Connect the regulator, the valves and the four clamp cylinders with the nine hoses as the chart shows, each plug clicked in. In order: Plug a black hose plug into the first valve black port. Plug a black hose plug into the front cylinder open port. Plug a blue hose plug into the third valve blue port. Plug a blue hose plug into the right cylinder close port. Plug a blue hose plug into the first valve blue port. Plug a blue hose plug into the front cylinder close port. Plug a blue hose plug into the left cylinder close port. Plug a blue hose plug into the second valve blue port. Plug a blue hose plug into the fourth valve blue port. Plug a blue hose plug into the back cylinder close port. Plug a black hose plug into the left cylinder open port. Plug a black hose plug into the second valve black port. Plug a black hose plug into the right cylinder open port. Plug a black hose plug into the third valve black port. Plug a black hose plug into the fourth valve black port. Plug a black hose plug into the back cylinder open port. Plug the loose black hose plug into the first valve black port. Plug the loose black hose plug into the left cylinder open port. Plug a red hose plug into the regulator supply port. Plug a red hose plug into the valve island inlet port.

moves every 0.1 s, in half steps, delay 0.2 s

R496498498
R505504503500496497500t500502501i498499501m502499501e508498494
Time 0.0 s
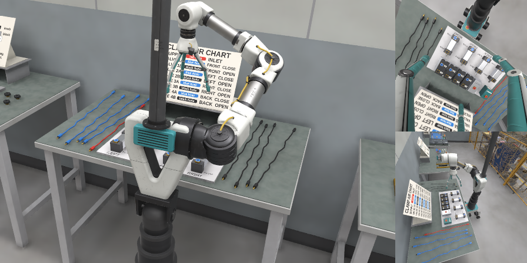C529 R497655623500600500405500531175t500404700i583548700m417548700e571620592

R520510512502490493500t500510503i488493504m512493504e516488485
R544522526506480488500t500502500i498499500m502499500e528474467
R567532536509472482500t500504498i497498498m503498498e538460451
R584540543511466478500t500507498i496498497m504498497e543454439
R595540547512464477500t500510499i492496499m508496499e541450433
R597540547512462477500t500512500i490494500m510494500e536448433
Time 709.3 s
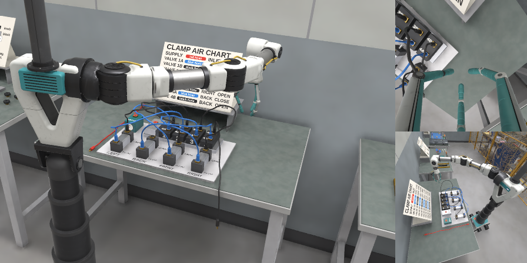C529 R569690642499600500599501485042t500472700i524514700m476514700e534617559

R525484439499548498500
R511492437499548498500
R497500436499548498500
R488502435500548500500
R486502434500548500500
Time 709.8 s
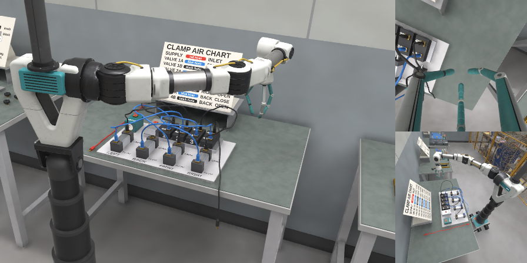C529 R577686630500600500588500452040t500474699i523513700m477513700e537616549

R483502434500548500500
R483504431500548500500
R483506429500548500500t500501500i499499500m501499500
R486506429501548502500t500505499i493496498m507496498
R487504430501548502500t500501500i499500500m501500500
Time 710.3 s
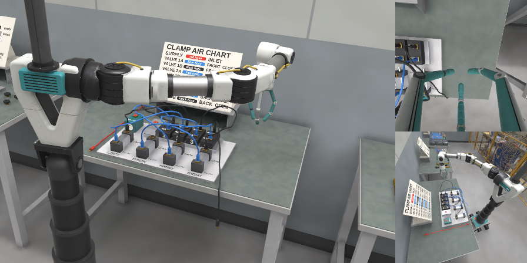C529 R576687618500600500569500428040t500474699i523513700m477513700e540616534

R486504432501548502500
R483504431498546501500
R483504431498546501500
R485504430498548501500
R485506430500548500500
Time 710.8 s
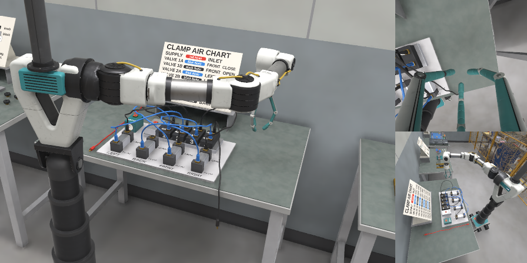C529 R574689604500600501541501409036t500475699i521512699m479512699e540616519

R483508429500548500500e490500436
R481510428500548500500
R476514426500548500500
R469522427498548501500e484502433
R464532426498548501500e482504433
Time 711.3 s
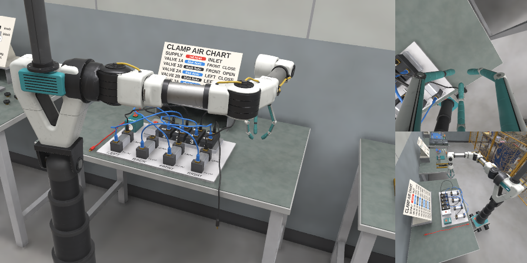C529 R571691590501600501508500400037t500475699i521513700m479512700e538615505

R461536429501548502500
R459540430501548502500
R459538430500548500500
R459538430498548501500
R459536433500548500500
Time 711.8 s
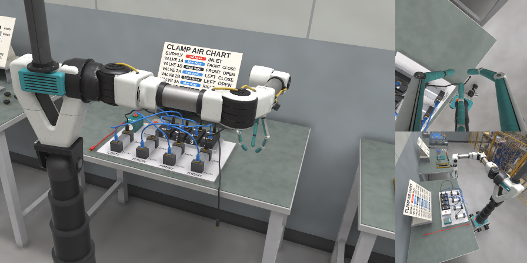C529 R564698574501600501470501404037t500475699i521513700m479512700e533615490

R457534434501548502500e471500441
R457532434500548500500
R457532432500546500500
R459536430500546500500
R459538430501548502500
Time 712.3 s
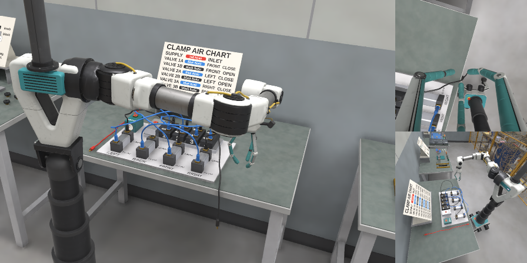C529 R557705562501600500443501418037t500475699i521513700m479512700e527614477

R457542432501548502500e463500448
R457546434501546502500e463504451
R456560448503544500500e471510464
R454574462506540501500e479514474
R455592480508536501500e489522486
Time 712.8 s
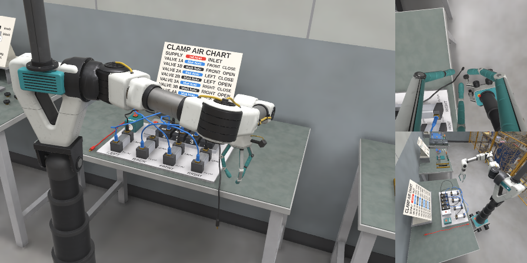C529 R548714546501600501417501445037t500475699i521513700m479512700e519613466

R454606491513534503500e497530497
R456614500513530503500
R459610507514528501500
R468604511510520500500e517540525
R475596517507516499500
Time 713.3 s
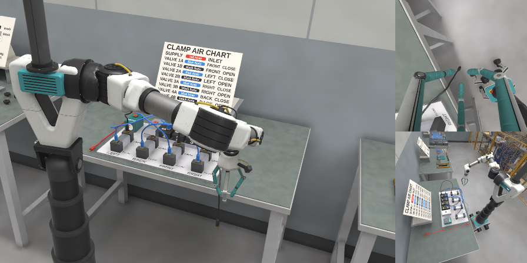C529 R540731542500600506406502466037t500475699i521513700m479513700e516617462

R485586520
R492578522503504500500
R497562518
R499546514
R498526507
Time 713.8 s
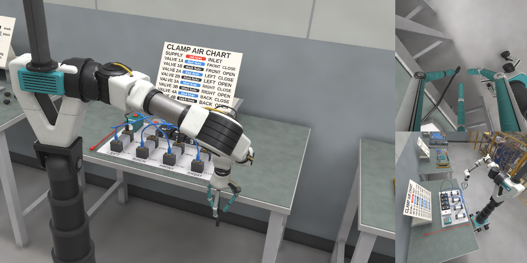C529 R535752545501599511402503479037t500475699i521513700m479513700e522623470

R498512504
hold
hold
hold
hold
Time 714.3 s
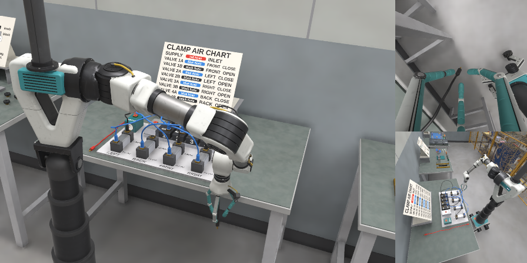C529 R535760547501599512402503479037t500475699i521513700m479513700e525625475

hold
hold
R497498503
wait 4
R497502503499500496500t500503499i496498499m504498499e512494518
R496510508499498493500t500507498i491495497m509495497e523488538
R494518515497496487500t500502500i498498500m502498500e534484558
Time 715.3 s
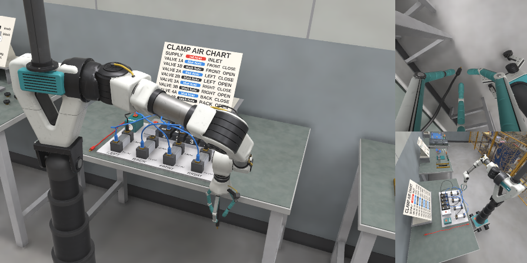C529 R535760547501599512402503479037t500475699i521513700m479512699e525625475

R494524521497496484500t500505499i494496498m506496498e539486574
R494526521496496483500t500498501i502501501m498501501e539490579
R495526519496496483500t500504499i494497499m505497499e534496580
R495520517t500499501i502502502m498502502e528496570
R497516513t500502500i498499500m502499500e522496559
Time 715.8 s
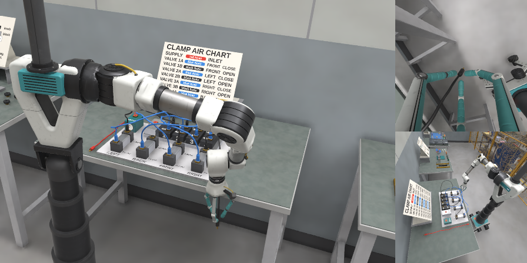C529 R535765550510599510404512477023t500480699i515509698m485508698e531623485

R498512507t500508498i490494497m510494497e516496546
R499508506t500499500i500499500m500500501e512496534
Rt500498502i505503502m495503502e507496525
R497500503t500496502
Ri503502501
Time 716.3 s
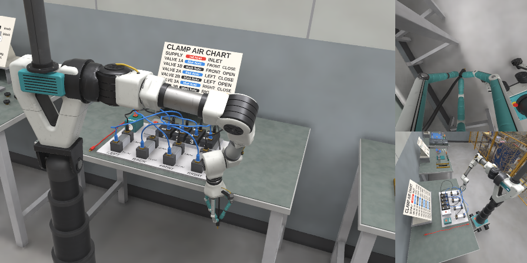C529 R535768552514599510404516476014t500484698i510506698m489506698e535622496

Rt500501500i499499500m501499500
Ri499500500m501500500
Rt500502500i498499500m502499500
Rt500505500i496498500m504498500
Rt500505500
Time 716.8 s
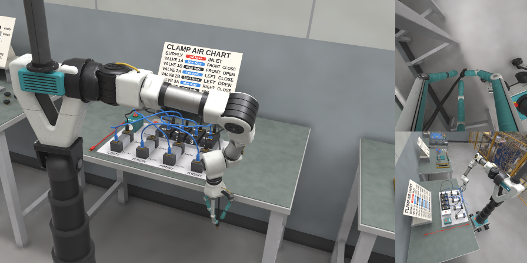C529 R535768553514599510404516476021t500483700i515508699m485508699e536621498

Rt500505500i496497500m504497500
Rt500505500i496497500m504497500
Rt500505500i496497500m504498500
Rt500505500i496498500m504498500
Rt500507498i492495497m508495497
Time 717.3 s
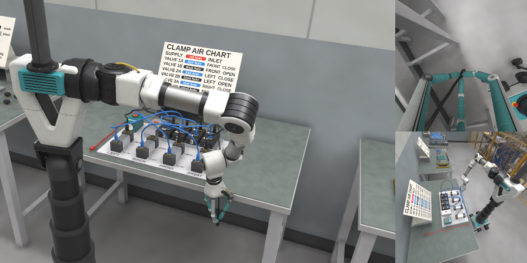C529 R535768553514599510404516476008t500490700i509505700m490505700e536621498

Rt500509497i490494496m511493496
Ri490494496
hold
hold
R495486497
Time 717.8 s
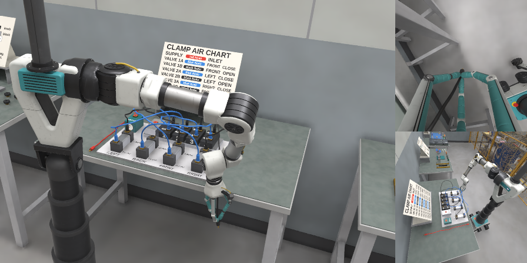C529 R535768553514599510404516476003t500492700i506503699m492505700e536621498

R495474494
R495454491e488482456
R497440487e484472449
R497430484e482464445
R499426483
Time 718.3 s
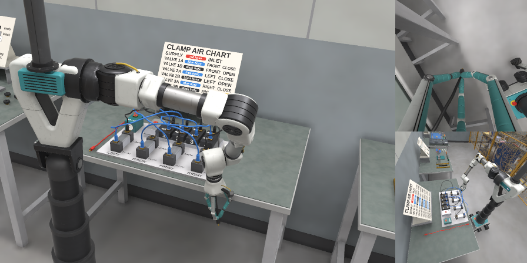C529 R535764552514599510404516476003t500492700i506503699m492505700e534621493

R499422486
R500418487500498500500
R507404492497494503500
R513392497495492504500
R520380502493490508500e466464448
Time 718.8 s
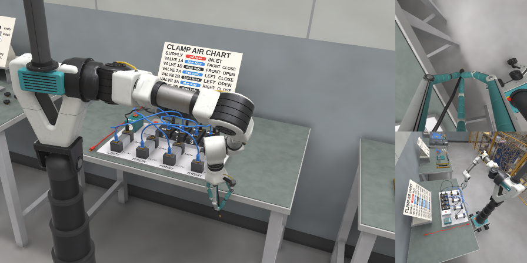C529 R535749549514599510404516475003t500492700i506503699m492505700e529614480

R522374505492488509500e468470457
R526370507490488510500e473476463
R528366506490488510500e479478474
R526364507492488509500e482480478
R522364508492488509500e487482487
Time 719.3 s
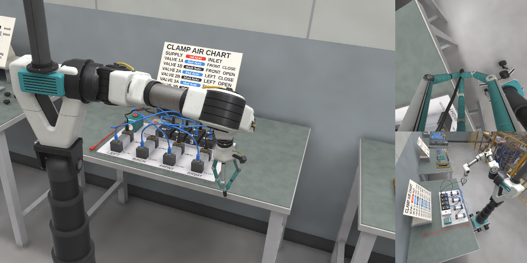C529 R540724549508600505406509467003t500492700i506503699m492505700e522606470

R521368514493488508500e496488498
R524374524493488508500e507494512
R528378541497490505500e520498528
R527386555497490503500e531502544
R527388568498492501500e538506554
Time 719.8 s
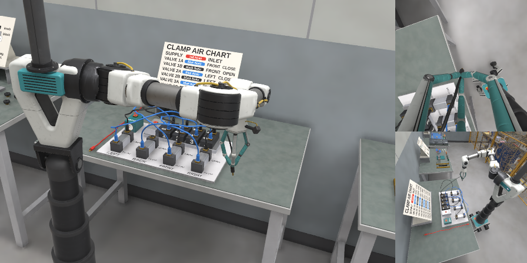C529 R545697551502600501409502459003t500492700i506503699m492505700e519603467

R526392574498492501500e543510563
R526390577500494500500e545512572
R526392577500494500500e544514577
R523392576499494498500
R520394576499494498500
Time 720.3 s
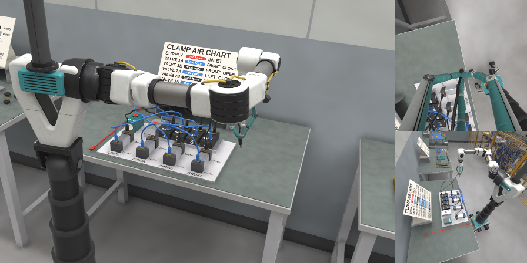C529 R551677563500600500411500454003t500492700i506503699m492505700e526604477

R512400575
R500410577
R480422580500504500500
R465434580500508500500
R463452563500508500500
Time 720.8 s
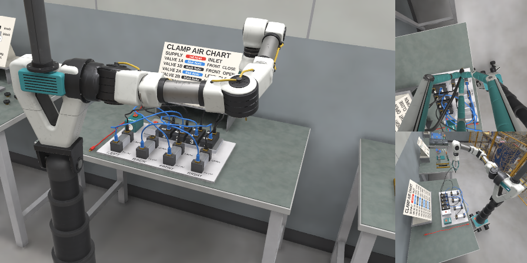C529 R555656579500600500413500451003t500492700i506503699m492505700e535607495

R475470539500506500500
R485484517500504500500
R489490506
R489492506
R489492509502502499500
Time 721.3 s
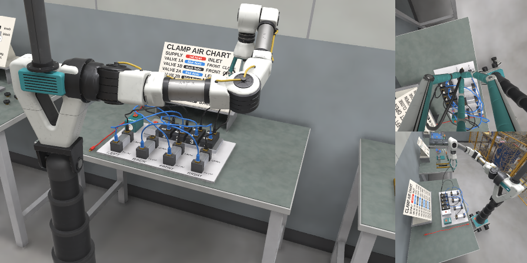C529 R550647591500600500410500456003t500492700i506503699m492505700e539611511

R489490509
R489490509e499496506
R489492506500502500500e502498509
R491494505e501500507
R491494505500504500500e501504507
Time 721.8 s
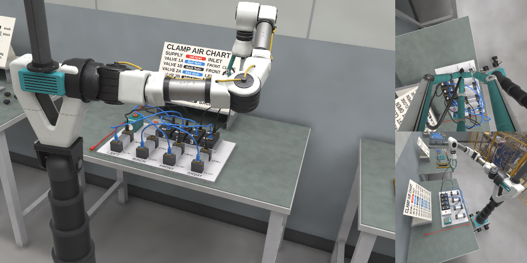C529 R548646593501600500410501456003t500492700i506503699m492505700e539611513

R492492506e501504507
R489490509e501504507
R488490510
R488490510
R489490509500502500500e500506500
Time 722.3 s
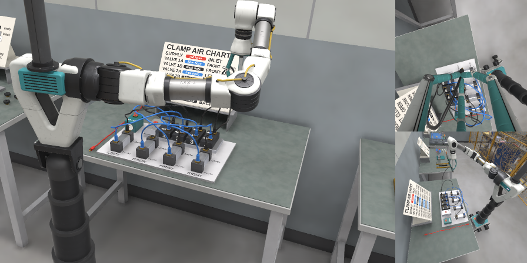C529 R547645594500600500409500458003t500492700i506503699m492505700e539612515

R489490509
R484488515500504500500e500514503
R469472535497508500500
R451458560499512498500
R437446582497516500500e497444582
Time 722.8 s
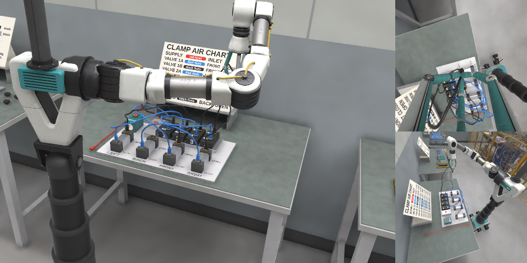C529 R545643597500600501409501460003t500492700i506503699m492505700e540611517

R432448591499516498500
R439448583499516498500e490452586
R450450566500514497500e489460566
R471476531500508500500e493480529
R488488510e498492510
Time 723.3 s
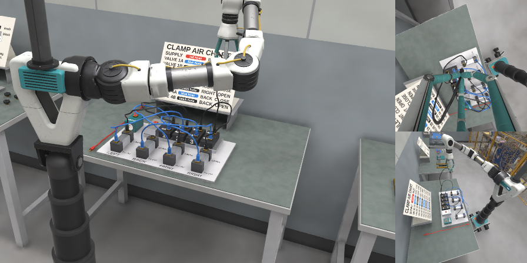C529 R535635613501600499405500468003t500492700i505503699m492505700e539602532

Re500498497
Re500502497
Re500504497
Re500504497
Re500502497
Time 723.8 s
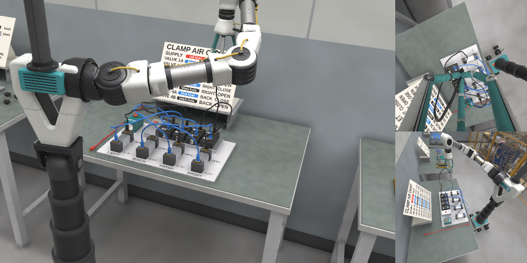C529 R533633615500600499404500470003t500492700i505503699m492505700e538599536

hold
hold
R478500505500504500500
R459504513500506500500e498492507
R431510523500512500500
R411514530502516499500
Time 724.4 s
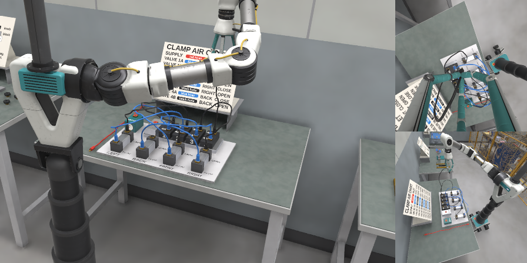C529 R531634616500600499404500471003t500492700i505503699m492505700e538599536

R398516539500518500500
R391516547500520500500
R388514549500520500500
R387516548500520500500e481478559
R388514547501520502500
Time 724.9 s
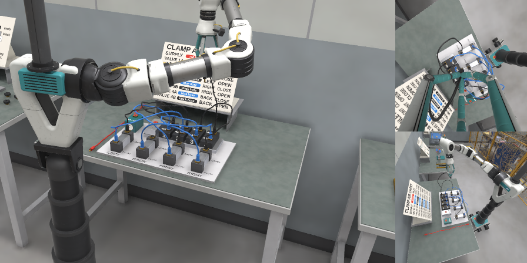C529 R513637624501600499402501483003t500492700i505503699m492505700e536596543

R393514543501520502500
R396520540501518502500
R398530536503518500500
R406540530504518499500
R414548524504518499500
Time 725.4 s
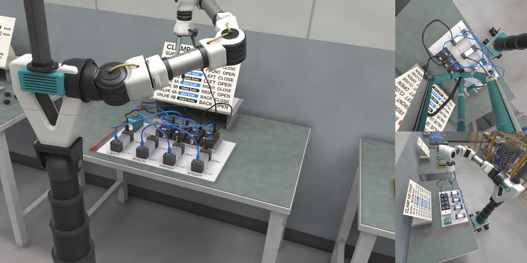C529 R492641633501600499400501496003t500492700i505503699m492505700e531591557

R420556519507516499500e487504531
R422564514507516499500
R422566514507516499500
R422564512506516498500
R430554513504512499500
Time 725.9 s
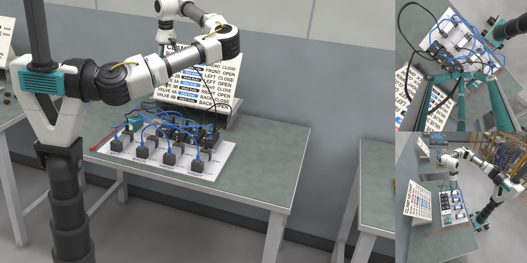C529 R475652639502600503400502509003t500492700i505503699m492505700e527591566

R444542510504510499500
R465526508
hold
hold
hold
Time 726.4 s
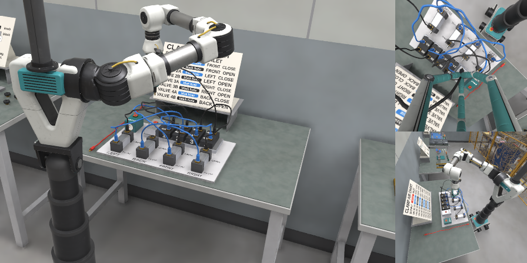C529 R464662641504600505401503516003t500492700i505503699m492505700e523592574

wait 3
R496496495
hold
hold
R497498497
hold
